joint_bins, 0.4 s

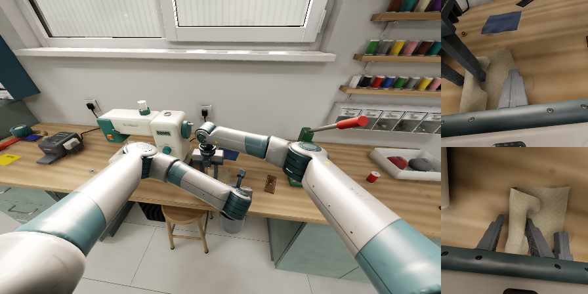R joints 79 -2 -87 71 -101 90 -109, 626 119 17, 0 0 -100, 3 -100 0, 47. L joints 76 14 -107 118 20 -102 108, 610 13 18, 79 8 -60, 4 -100 -8, 0. Torso joints 628. Base. Camera 141 11 587, 79 9 -61, 11 -99 0

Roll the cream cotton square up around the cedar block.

128 129 129 129 128 127 128 100 128 128 128 128 128 128 128 0 128 128 128 128
